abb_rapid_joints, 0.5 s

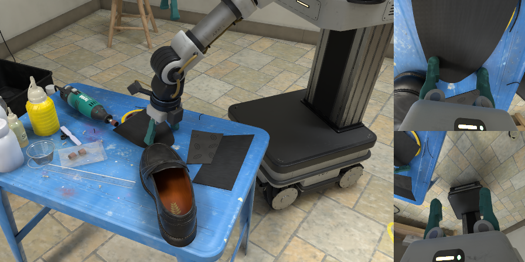R joints -17 39 4 87 -3 55 22, 505 -18 728, 0 0 -100, 0 -100 0, 72. L joints 14 85 17 45 -12 47 -70, 610 215 514, 8 -13 -99, -90 -43 -1, 72. Torso joints 435. Camera 800 888 1051, -31 -73 -61, -93 38 1
T_ROB_R: MoveAbsJ [-17.0,38.6,3.9,86.6,-3.0,54.9,21.7], vmax, fine, tool0;
T_ROB_R: g_MoveTo 72.0;
T_ROB_L: MoveAbsJ [14.0,85.3,17.3,45.1,-11.8,47.5,-69.6], vmax, fine, tool0;
T_ROB_L: g_MoveTo 72.0;
Set_torso [435.3];

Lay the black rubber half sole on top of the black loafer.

T_ROB_R: MoveAbsJ [-17.0,39.1,3.9,86.0,-3.0,55.2,21.7], vmax, fine, tool0;
T_ROB_L: MoveAbsJ [13.5,87.5,17.4,42.2,-11.9,48.3,-70.3], vmax, fine, tool0;
